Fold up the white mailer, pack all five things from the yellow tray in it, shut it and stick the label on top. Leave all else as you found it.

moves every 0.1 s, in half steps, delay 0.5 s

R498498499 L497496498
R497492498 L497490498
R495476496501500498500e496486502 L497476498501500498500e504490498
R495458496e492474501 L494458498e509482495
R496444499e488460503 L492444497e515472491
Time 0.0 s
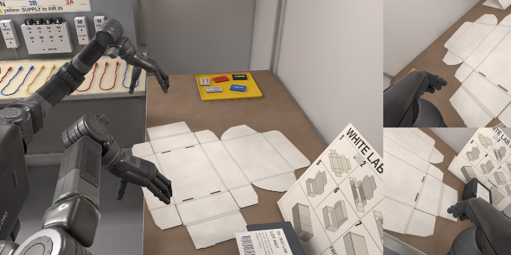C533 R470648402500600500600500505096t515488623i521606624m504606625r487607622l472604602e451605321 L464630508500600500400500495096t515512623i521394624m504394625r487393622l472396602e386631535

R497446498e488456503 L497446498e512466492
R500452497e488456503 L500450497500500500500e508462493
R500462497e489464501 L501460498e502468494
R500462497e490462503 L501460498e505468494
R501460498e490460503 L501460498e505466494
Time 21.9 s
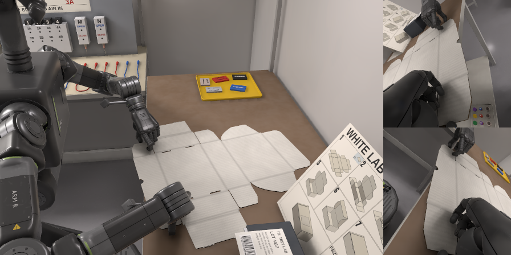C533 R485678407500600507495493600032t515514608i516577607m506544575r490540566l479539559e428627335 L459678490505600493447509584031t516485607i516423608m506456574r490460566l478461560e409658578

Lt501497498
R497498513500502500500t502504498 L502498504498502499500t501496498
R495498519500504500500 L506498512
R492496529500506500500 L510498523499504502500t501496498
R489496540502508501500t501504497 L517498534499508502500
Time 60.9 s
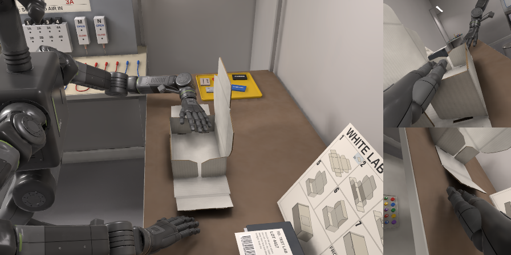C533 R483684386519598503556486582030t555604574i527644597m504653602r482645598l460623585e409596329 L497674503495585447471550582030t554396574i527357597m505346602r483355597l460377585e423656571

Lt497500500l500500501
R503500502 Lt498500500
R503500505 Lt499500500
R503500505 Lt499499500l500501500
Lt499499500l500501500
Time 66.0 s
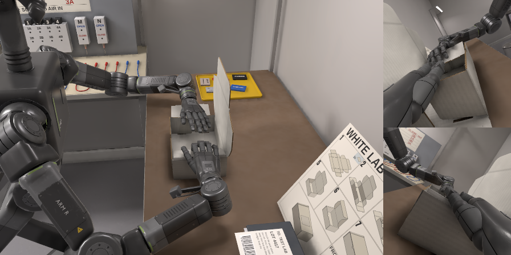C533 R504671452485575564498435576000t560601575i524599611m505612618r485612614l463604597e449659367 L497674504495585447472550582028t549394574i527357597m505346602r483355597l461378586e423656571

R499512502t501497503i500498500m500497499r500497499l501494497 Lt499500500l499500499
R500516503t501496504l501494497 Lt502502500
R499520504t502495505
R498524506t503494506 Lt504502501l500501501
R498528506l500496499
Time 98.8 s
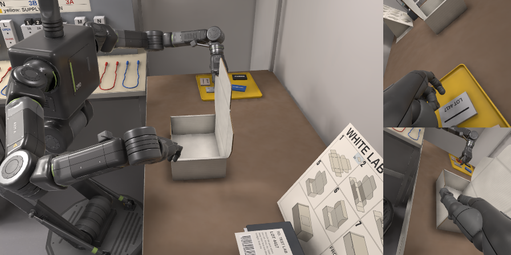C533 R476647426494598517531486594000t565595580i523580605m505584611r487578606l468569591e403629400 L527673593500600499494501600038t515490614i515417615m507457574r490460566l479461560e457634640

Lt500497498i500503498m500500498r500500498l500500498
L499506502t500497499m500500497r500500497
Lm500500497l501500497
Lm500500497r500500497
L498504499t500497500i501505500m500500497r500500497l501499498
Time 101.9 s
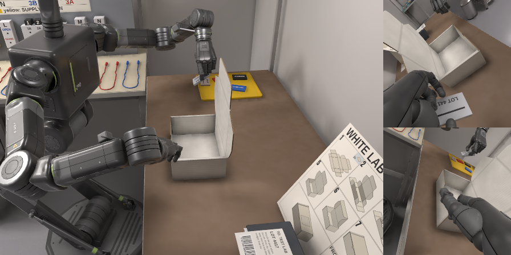C533 R476648426494598517531486594000t565595580i523580605m505584611r487578606l468569591e403629400 L507638541500600500494500600025t516481607i517426608m507455563r490457556l478458551e472626622

L499508392
L502506392
L504506391
L504508391
L503508390496500499500
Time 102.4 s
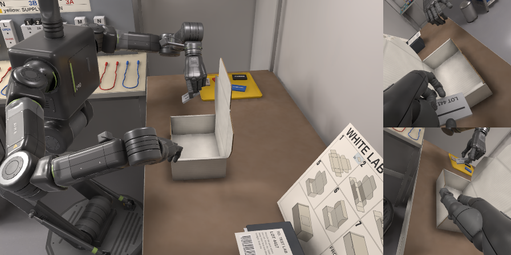C533 R476648426494598517531486594000t565595580i523580605m505584611r487578606l468569591e403629400 L500642512500600500494500600025t516481607i517426608m507455563r490457556l478458551e479627602

L502514394
L502538410e486498418
L503566431
L503590464
L502600491
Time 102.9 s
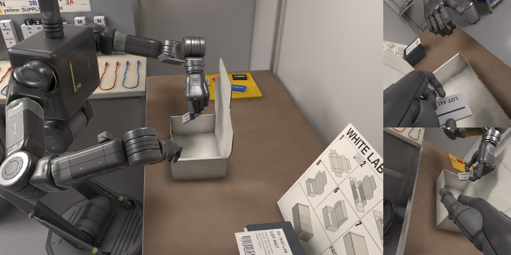C533 R476648426494598517531486594000t565595580i523580605m505584611r487578606l468569591e403629400 L501645482499600500494500600025t516481607i517426608m507455563r490457556l478458551e481625576

L502592504
L501576506
L499554504
L499536504
L499518502
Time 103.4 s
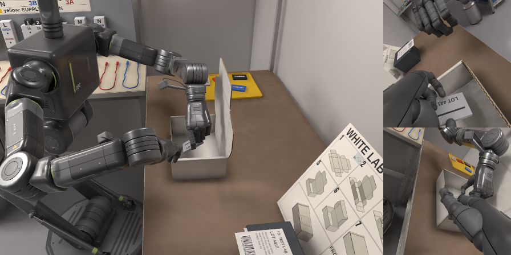C533 R476648426494598517531486594000t565595580i523580605m505584611r487578606l468569591e403629400 L501663466500600499494501600025t516481607i517426608m507455563r490457556l478458551e477631563

hold
hold
hold
L499500504t500497499i500503499
L499498504t500500501i500501500
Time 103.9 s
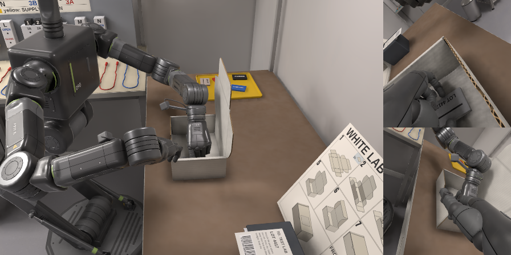C533 R476648426494598517531486594000t565595580i523580605m505584611r487578606l468569591e403629400 L502676466500600499494501600026t516481607i517426608m507455563r490457556l478458551e475638563

L498494503t500501500i500499500
L499490502t499502500i500498500
L499484502t500503500i500497500
L498480503t499507506i499492505m500501505r500502503l500501501
L498468503i498492507m500502507r500502506l501502505
L500452503m500502507r500501505l500502504e510470497
L499428502t499502502m500500506r500500503l501502506
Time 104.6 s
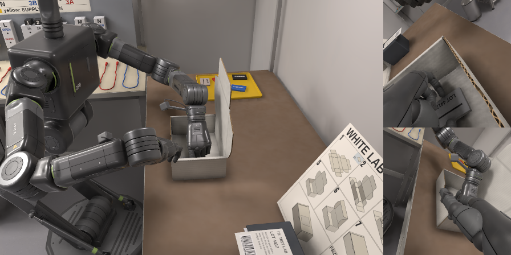C533 R476648426494598517531486594000t565595580i523580605m505584611r487578606l468569591e403629400 L501676466500600499494501600026t516481607i517426608m507455563r490457556l478458551e475638564

L498410506m500500504r500500502
L496398515t500501501m500500503r500500502l501500504
L498402532500496500500r500500502l500500502
L498428564500484500500m500500501r500500502
L495458593502474501500r500500502l500500501
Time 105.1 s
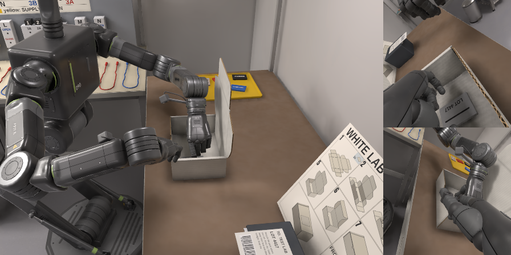C533 R476648426494598517531486594000t565595580i523580605m505584611r487578606l468569591e403629400 L502665467500600499494501600037t515489613i515416615m507457571r490459561l478460555e477632564

L494478610502468501500r500500502e512502601
L494486610502466501500e505502603
L495488613502466501500
L494490610502468501500
L494490610502468501500
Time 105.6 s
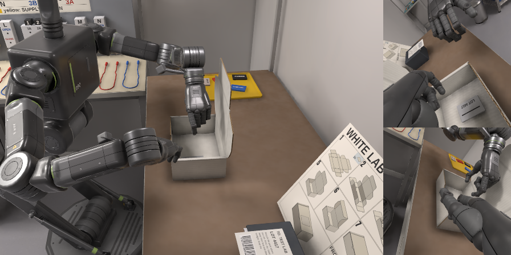C533 R476648425494598517531486594000t565595580i523580605m505584611r487578606l468569591e403629400 L501646476500600499486501599038t515490614i515416615m507457574r490459564l478461559e480624569

L496490612502468501500
L503488612502468501500
L510490610502468501500
L522490601502466501500
L530490590502464501500
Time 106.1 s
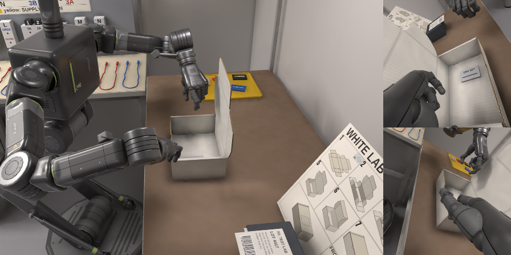C533 R476648426494598517531486594000t565595580i523580605m505584611r487578606l468569591e403629400 L500642508500600499455501589038t515490614i515416615m507457574r490459565l478461560e480626601

L534490570500464500500
L535490556500464500500
L536492544502464501500e494484518
L539492541502462501500
L543490539501462498500
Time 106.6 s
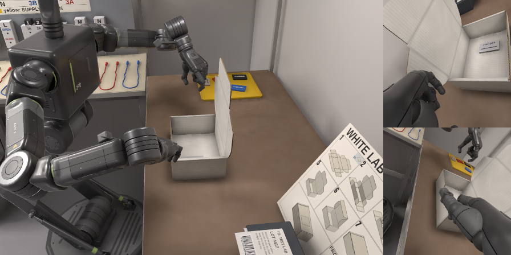C533 R476648426494598517531486594000t565595580i523580605m505584611r487578606l468569591e403629400 L503640533500600500432500573038t515490614i515416615m507457574r490459565l478461560e474625620

L543492536501464498500
L545492533500462500500
L545494533500462500500
L545494536501464498500
L544496538501464498500
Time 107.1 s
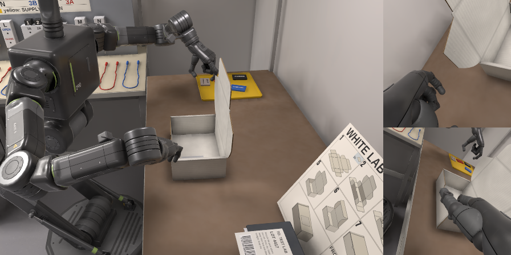C533 R476648426494598517531486594000t565595580i523580605m505584611r487578606l468569591e403629400 L515638547500600500410500543038t515490614i515416615m507457574r490459565l478461560e471621627

L543498539501462498500
L540502539500462500500
L536504541500462500500
L532506543501462498500
L528508542501464498500
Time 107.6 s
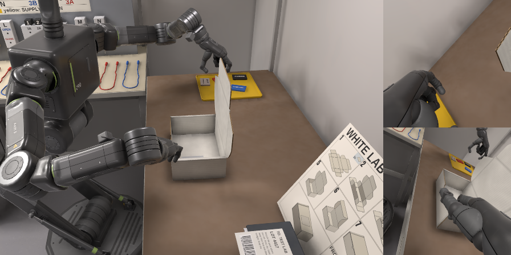C533 R476648426494598517531486594000t565595580i523580605m505584611r487578606l468569591e403629400 L528636556500600500401500510038t515490614i515416615m507457574r490459565l478461560e472620625

L523510539501464498500
L521510537501464498500
L519512538501462498500
L517512539500462500500e502498494
L516514541500464500500e503500492
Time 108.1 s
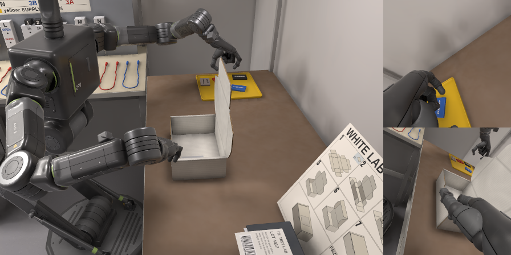C533 R476648426494598517531486594000t565595580i523580605m505584611r487578606l468569591e403629400 L538638567500600500403500475038t515490614i515416615m507457574r490459565l478461560e473619623

L513514541501464498500e503502492
L512518540501462498500e503504492
L512516540501462498500
L512516540501462498500
L509518540500464500500
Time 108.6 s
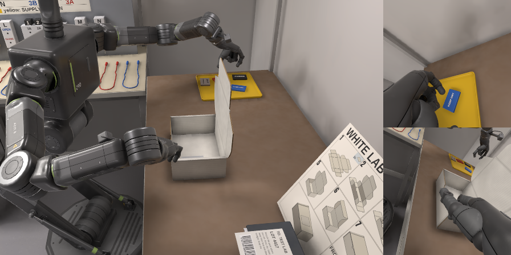C533 R476648426494598517531486594000t565595580i523580605m505584611r487578606l468569591e403629400 L543641576500600500415500447038t515490614i515416615m507457574r490459565l478461560e474620621

L508518542500464500500
L509518540500462500500
L510518539501462498500
L510516536501466498500
L508512532501472498500
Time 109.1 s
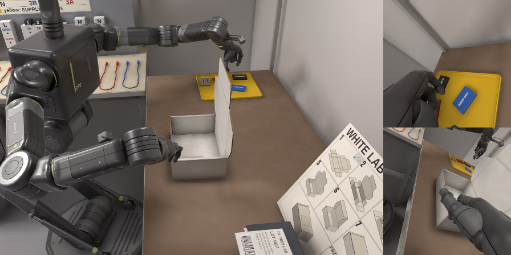C533 R476648426494598517531486594000t565595580i523580605m505584611r487578606l468569591e403629400 L546646586500600501438501421038t515490614i515416615m507457574r490459565l478461560e475621619

L502506520500484500500
L499500507
hold
hold
hold
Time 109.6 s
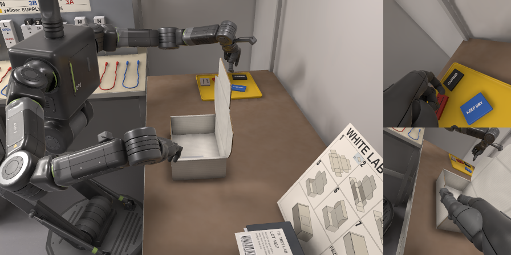C533 R476648426494598517531486594000t565595580i523580605m505584611r487578606l468569591e403629400 L549651596500600501467501406038t515490614i515416615m507457574r490459565l478461560e477622615

L504514501
L510532500
L516552500
L518566499e500522484
L516572500500502497500e501520488
L510568500e497524490
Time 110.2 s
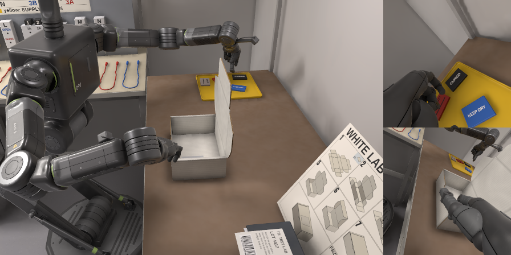C533 R476648426494598517531486594000t565595580i523580605m505584611r487578606l468569591e403629400 L550652597500600501471501404038t515490614i515416615m507457574r490459565l478461560e477622614

L504554501
L499536502500500500500t500497496i500503496
L497522500t501492493i501508493
L499514502t502488493i502512493
L499510502t502489496i502510497
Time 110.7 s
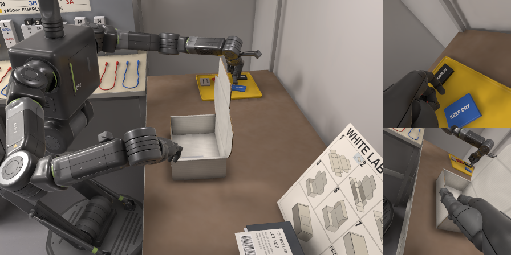C533 R476648426494598517531486594000t565595580i523580605m505584611r487578606l468569591e403629400 L554668597500600501471501404038t515490614i515416615m507457574r490459565l478461560e477627611

L499508502t499501500i500499499
L499508502t499500501i500501499m500500498r500500499l501500498
Lm500500497r500500497
Lt501494498i501506499m500500497l501500497
Lm500500497r500500497
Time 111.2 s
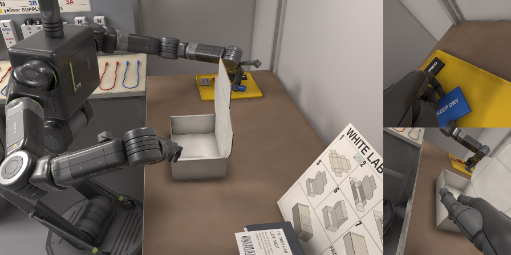C533 R476648426494598517531486594000t565595580i523580605m505584611r487578606l468569591e403629400 L555676597500600502471502404027t516482608i516425608m507457574r490459565l478461560e477631609

Lt502493498i501507499m500500497r500500497l500500497
Lt501493498m500500497
Lm500500497r500500497l500499498
Lm500500497r500499497l501499498
L496498502
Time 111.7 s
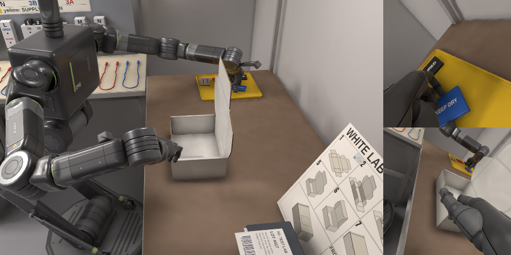C533 R476648426494598517531486594000t565595580i523580605m505584611r487578606l468569591e403629400 L555677597501600501471502404027t516483607i516424607m507457571r490459563l479461557e476631609

L498486503m500500497r500499498l500499498
L498470503
L499448502499504502500
L497432500499510502500i501508498m500499499r499499498l500499498
L497416500498520503500
L495410496498530506500
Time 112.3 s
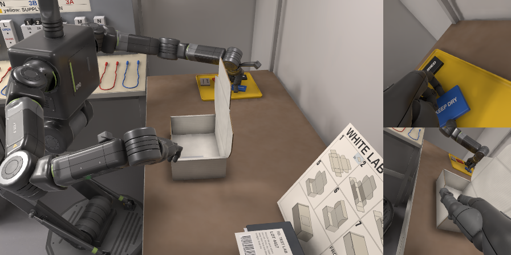C533 R476648426494598517531486594000t565595580i523580605m505584611r487578606l468569591e403629400 L555677597501600502470502404027t517482607i516424608m507457566r490459558l479460553e476631609

L489412481497536508500e501458521
L479422463497536508500
L469434445497536508500
L465444434497536508500
L459456429498536509500
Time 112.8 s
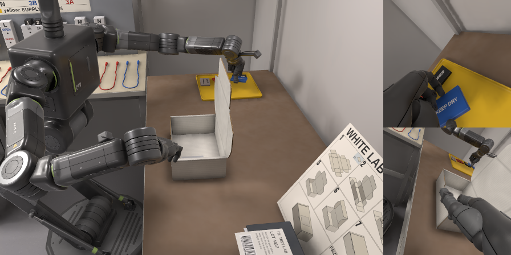C533 R476648426494598517531486594000t565595580i523580605m505584611r487578606l468569591e403629400 L554661597499600501460500408027t517482607i516424608m507456563r490458556l478458551e477624613

L453464427498536509500e502480497
L449472426497536508500e499464507
L443480430496534505500e496456515
L431488430494530498500e494460518
L422494431493524492500e491462521
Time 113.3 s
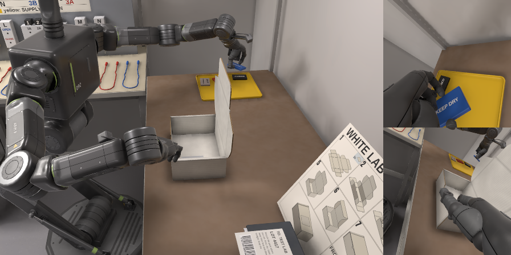C533 R476648426494598517531486594000t565595580i523580605m505584611r487578606l468569591e403629400 L549644586493600500435495424027t517482607i516424608m507456563r490458556l478458551e477618615

L417502431490520490500e491460518
L414510435490518490500e493468512
L411512435490518487500e498486503
L412514433490518487500e502486494
L423514426490520490500e510488475
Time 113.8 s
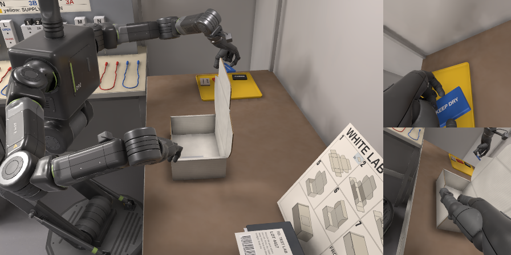C533 R476648426494598517531486594000t565595580i523580605m505584611r487578606l468569591e403629400 L532638564490600501414492450027t517481607i516424608m507456563r490458556l478458551e476608618

L433512417492520491500e519496454
L448510408497516495500e525486430
L460510402501514498500e524470412
L477506397504514501500
L488506393506514502500t499495499m500499499r500499500
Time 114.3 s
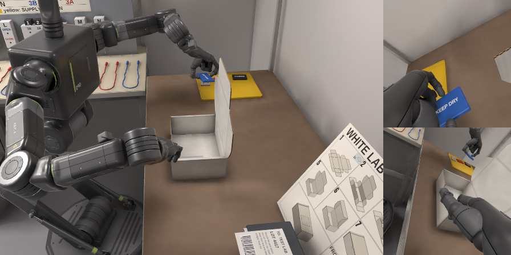C533 R476648426494598517531486594000t565595580i523580605m505584611r487578606l468569591e403629400 L510641545502600494406500467027t517481607i516424608m507456563r490458556l478458551e476602617

L496506392506514502500
L503504393506512502500e503498393
Re500496497 L505506394506512499500e495496394
L504514398506512499500e489500402
L502542420503510500500
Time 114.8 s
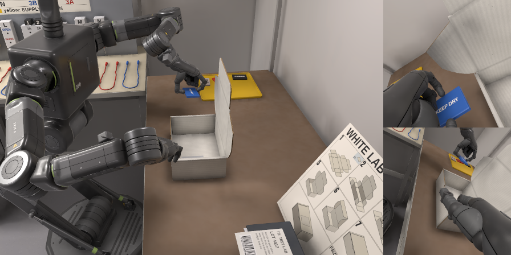C533 R476648426494598517531486594000t565595580i523580605m505584611r487578606l468569591e403629400 L500644522504600493402503480027t517481607i516424608m507456563r490458556l478458551e481598600

L501574447500506500500
L501594476
L501596496
L499586504
L498570503
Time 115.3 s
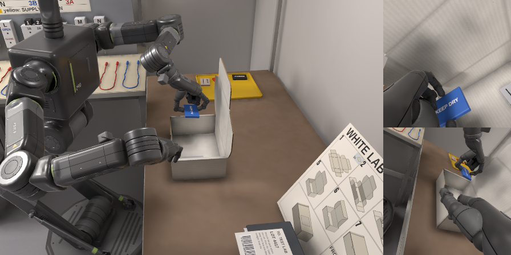C533 R476648426494598517531486594000t565595580i523580605m505584611r487578606l468569591e403628400 L500647493502600500400502491027t516482607i516424608m507455562r490457556l478458551e481598571

L498550503500500500500
L498534503
L499516502
hold
hold
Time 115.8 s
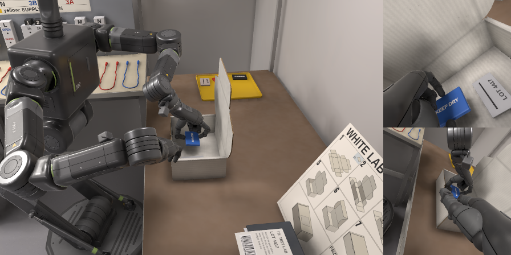C533 R476648426494598517531486594000t565595580i523580605m505584611r487578606l468569591e403628400 L501669486501600500400501494028t516482607i516424608m507455562r490457556l478458551e480612564

hold
L498502503t500497499i501504499
L498500503t500499500i500500501
L498496503t500501500i500499500
L498492503t499502500i499498500
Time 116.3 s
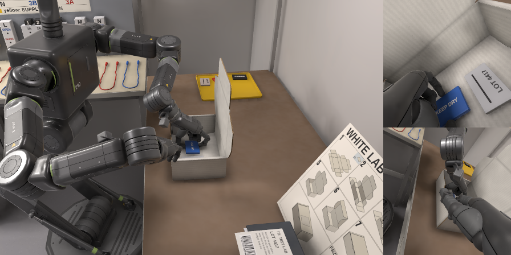C533 R476648426494598517531486594000t565595580i523580605m505584611r487578606l468569591e403628400 L501677486502600500400502494028t516482607i516425607m507455562r490457556l478458551e480616563

L499488504t500503501i500498501
L500482503t499504502i499497502
L499468502t499506507i499494508m500501505r500502504l500502504
L498452503m500502507r500501504l500501503
L498428503m500501508r500502507l501502506
L498410503t500500501m500501507r500500504l501501503e502450501
L499398512r500500504l500500502e503444510
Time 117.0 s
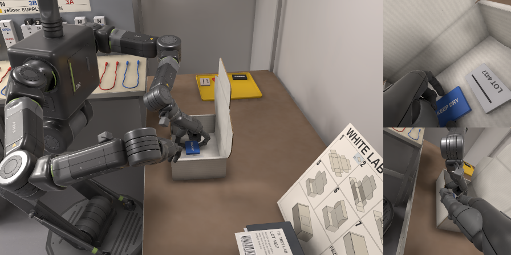C533 R476648426494598517531486594000t565595580i523580605m505584611r487578606l468569591e403628400 L501676486501600500400501494032t516485608i516422608m507455562r490457556l478458551e480615563

L499398527500502500500m500500503r500500502l500500502e503444525
L497420559499514502500r500500502
L496448589498526503500
L497470607499532504500r500500501l500500502
L497478610499534504500r500501501
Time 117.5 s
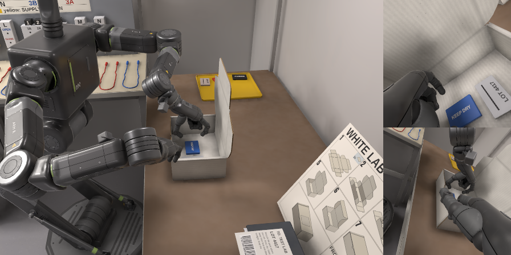C533 R476648426494598517531486594000t565595580i523580605m505584611r487578606l468569591e403628400 L500659486501600500400501494038t515490614i515417615m507457572r490459563l479461556e481605565

L494480610499534504500e485500638
L496482609499532504500r500501501l501500501e473500634
L504480608499532504500e461506633
L515478606499532504500e453512621
L531472603499528504500e448508607
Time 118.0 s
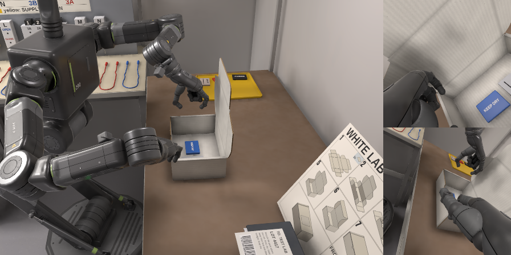C533 R476648426494598517531486594000t565595580i523580605m505584611r487578606l468569591e403628400 L500643506500600499401500513038t515489614i515417615m507456574r490459565l478461559e482600593

L545470594500524503500
L564468581502520501500
L576466568501516498500
L583472563502516497500
L583478566504516498500
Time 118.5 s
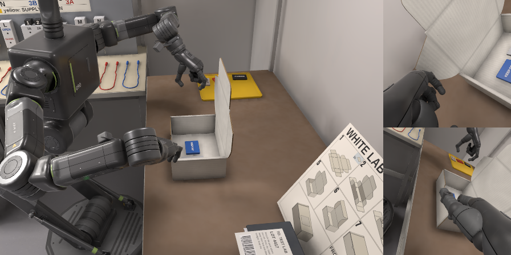C533 R476648426494598517531486594000t565595580i523580605m505584611r487578606l468569591e403628400 L501638531496600499408497539038t515489614i515417615m507456574r490460566l479461560e475601621

L574490577502518497500
L563500588500520497500e481506524
L546514597500522497500
L532526602500526497500
L522536604500528497500
